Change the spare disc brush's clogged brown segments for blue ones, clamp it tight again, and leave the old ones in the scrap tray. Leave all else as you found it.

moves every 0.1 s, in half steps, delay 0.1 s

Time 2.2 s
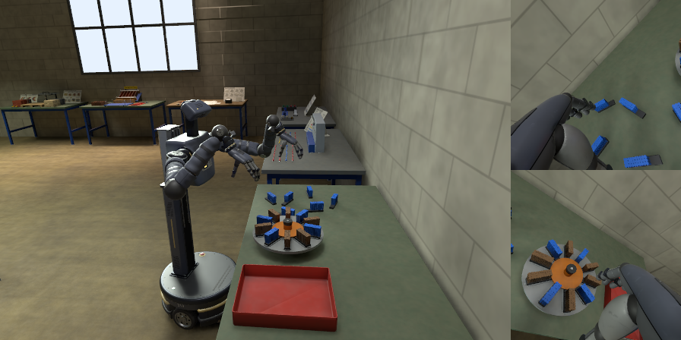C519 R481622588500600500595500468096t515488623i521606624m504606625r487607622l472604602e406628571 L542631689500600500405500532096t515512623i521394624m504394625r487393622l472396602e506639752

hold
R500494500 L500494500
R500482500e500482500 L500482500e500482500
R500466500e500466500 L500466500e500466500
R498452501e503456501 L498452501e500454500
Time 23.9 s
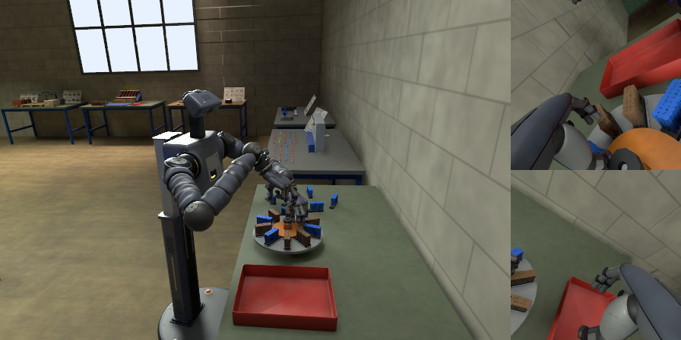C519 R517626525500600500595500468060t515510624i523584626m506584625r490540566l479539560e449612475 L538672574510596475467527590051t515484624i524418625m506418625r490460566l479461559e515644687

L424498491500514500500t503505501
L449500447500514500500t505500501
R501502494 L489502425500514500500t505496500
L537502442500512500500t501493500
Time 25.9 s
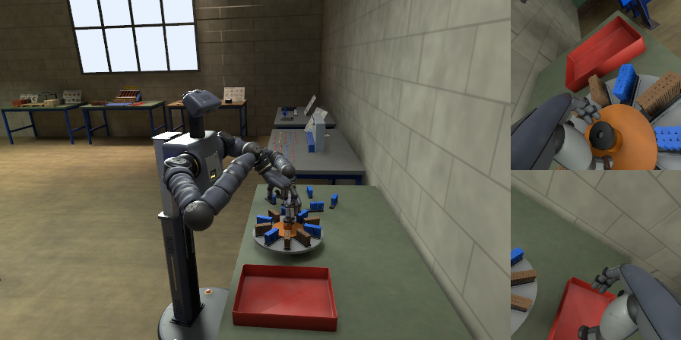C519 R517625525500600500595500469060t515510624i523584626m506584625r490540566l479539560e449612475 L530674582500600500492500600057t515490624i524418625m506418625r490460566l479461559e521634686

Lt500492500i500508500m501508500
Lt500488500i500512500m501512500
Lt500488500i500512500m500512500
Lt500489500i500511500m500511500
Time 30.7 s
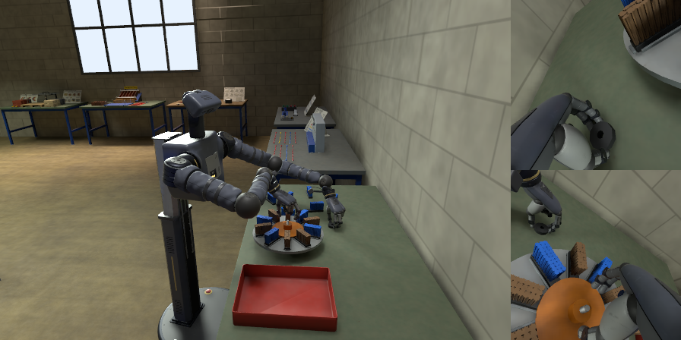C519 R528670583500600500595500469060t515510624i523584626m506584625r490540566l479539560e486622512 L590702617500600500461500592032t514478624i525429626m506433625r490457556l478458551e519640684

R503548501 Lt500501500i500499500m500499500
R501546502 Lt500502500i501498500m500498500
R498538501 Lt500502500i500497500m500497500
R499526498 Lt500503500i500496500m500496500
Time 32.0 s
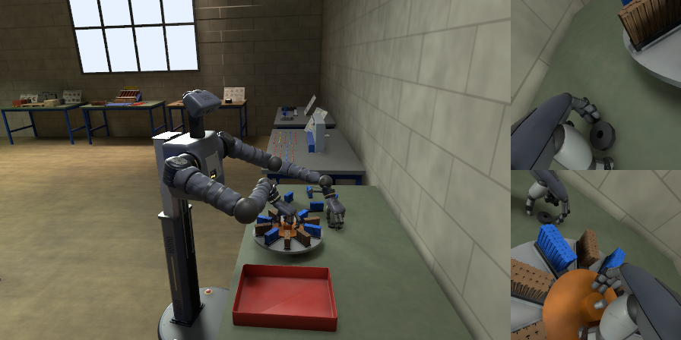C519 R529682583500600500595500469060t515510624i523584626m506584625r490540566l479539560e484627512 L590702617500600500461500592061t515491624i524415626m506415625r490459565l478460558e519640684

L499500503r500500501
hold
L500500500l501501501
Rt500509500i500492500m500492500
Rt500513500i500489500m500488500
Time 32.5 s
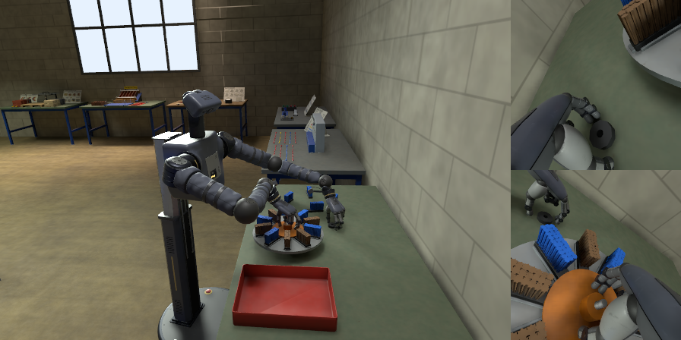C519 R529682583500600500595500469060t515510624i523584626m506584625r490540566l479539560e484627512 L590702617500600500461500592061t515491624i524415626m506415625r490460566l478461559e519640684

Rt500512500i500489500m500488500
Rt500510500i500487500m500488500
Rt500509500i500488500m500489500
Rt500505499i500498499m500498499r500500499l500500499
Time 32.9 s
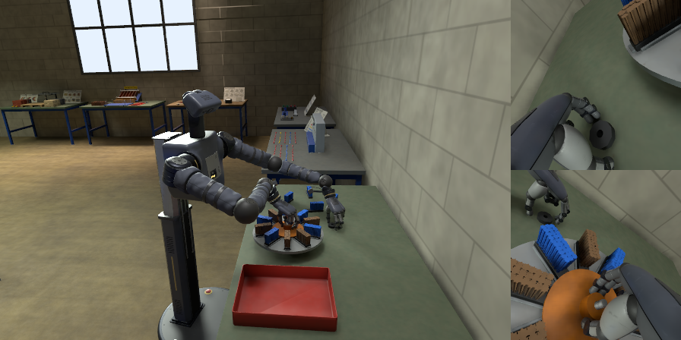C519 R529682583500600500595500469034t515522625i524571626m506571625r490540566l479539560e484627512 L590702617500600500461500592061t515491624i524415626m506415625r490460566l479461560e519640684

Rt502520494i499494497m499492496r500500497l500500497
Rt503534487i498487495m499486493l501500497
R500486500t504536486i498484495m499483493r500500497 L498490501
R499462498t504537485i497480494m500479492r500500497l501501497 L499472503
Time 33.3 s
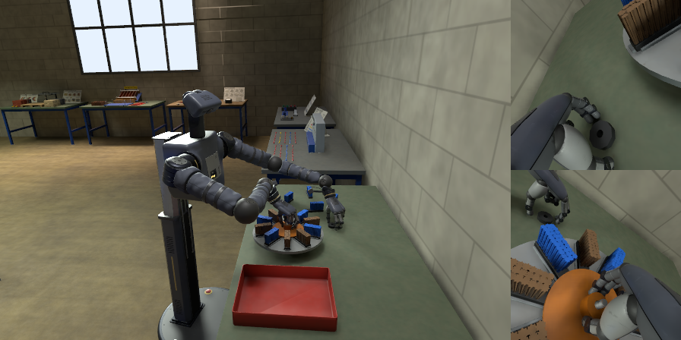C519 R529682583500600500595500469030t515525624i524568625m506570625r490540564l479539558e484627512 L590702617500600500461500592061t515491624i524415626m506415625r490460566l479461560e519640684

R499434498500502500500t503536485r500500497e507474496 L503458517500494500500
R501414497r500500497l500500498e510464496 L510454539500488500500
R510408489500504500500r500500497l500500498e512440493 L515458559500482500500
R527414472500510500500e510426489 L519466568500478500500
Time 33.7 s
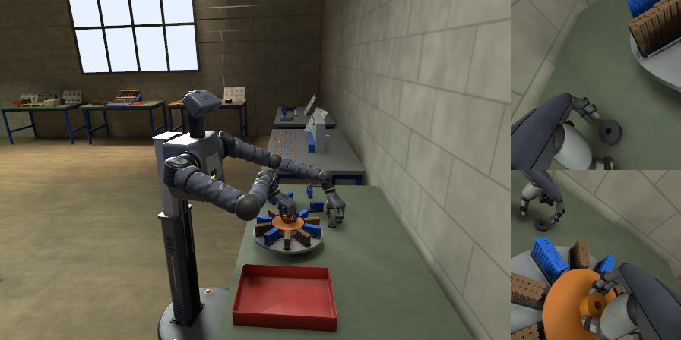C519 R529671583500600500595500468029t516525624i524568625m507569625r490540561l479540555e486623512 L591695621500600500458500591061t515491624i524415626m506415625r490460566l479461560e518637689

R548438456500518500500r500501497l500501498e503442486 L518476576500476500500
R566468443500524500500e498472489 L518484578501476502500
R577494434500526500500 L520486582500476500500
R578512429500528500500m499479491r499501499l500501499 L522484582500476500500
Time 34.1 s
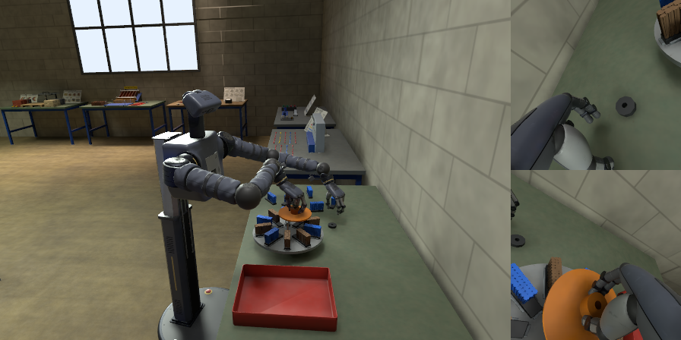C519 R538658574500600500590500457029t516525624i524567625m507569626r490541557l479541552e486611509 L595689637500600500443500582061t515491624i524415626m506415625r490460566l479461560e515633698

R577520427499528498500 L524484584500474500500
R575524428499530498500 L522484585500474500500
R575526431499530498500i498482494r500502499 L521486583500474500500e487480529
R574528433500528500500 L520486582500476500500
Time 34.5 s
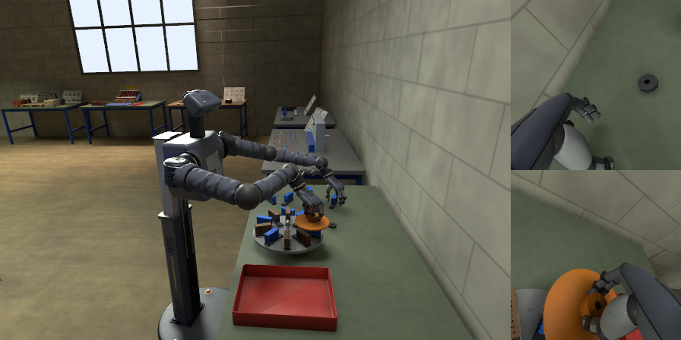C519 R555662559500600500579501439029t516525624i524567625m507569625r490541557l478542551e486612509 L600686655500600500429500570061t515491624i524415626m506415625r490460566l479461560e512630705

R573532436499526498500 L519486580500476500500
R572534437499524498500 L518486578500476500500
R564542444499522498500 L517490574500478500500
R555548452499520498500 L518494571500480500500
